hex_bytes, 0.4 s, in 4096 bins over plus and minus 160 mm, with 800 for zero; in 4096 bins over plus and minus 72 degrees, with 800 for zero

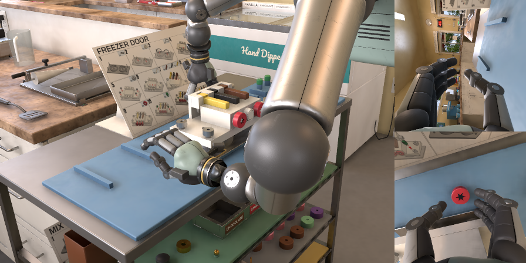R 1 504 1311, 4 100 3, 78 -5 63, 55, tips 0 -37 145, 23 35 147, 0 36 147, -23 35 146. L -111 434 861, -76 0 65, 0 100 0, 14, tips 0 17 145, 23 -15 147, 0 -15 147, -23 -15 147. Base. Camera 566, -2 42 91, 100 4 0

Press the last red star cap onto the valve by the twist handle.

8018188038008008008FD80080080080080080080080080080080080081F7F47FD800800800E29800800800800800800800800800800800800800800800
